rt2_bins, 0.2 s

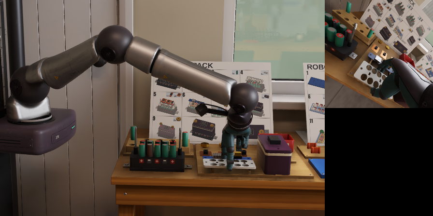R 655 0 27, -1 0 -100, -17 99 0, 53, tips 16 13 124, 24 82 125, 7 82 125, -10 43 56, -22 42 51. Base. Camera 734 -1326 475, -20 96 -22, 98 20 1

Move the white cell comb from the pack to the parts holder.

0 128 128 126 128 128 128 153 128 128 128 128 128 128 128 128 128 128 128 128 128 128 128 128 128 128
